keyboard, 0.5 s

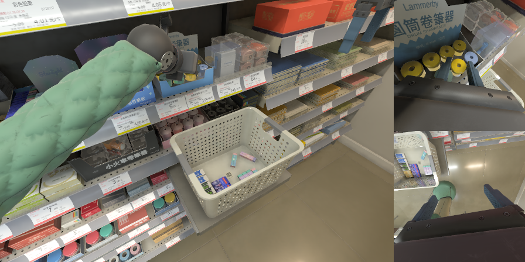R 390 157 469, 0 100 0, 82 0 58, 110. L -33 226 520, 30 53 79, 94 0 -35, 37. Camera 1533, -3 69 73, 100 5 0

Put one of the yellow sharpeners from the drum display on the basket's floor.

L> d2 r32 s3 i3 q17 l1 x2
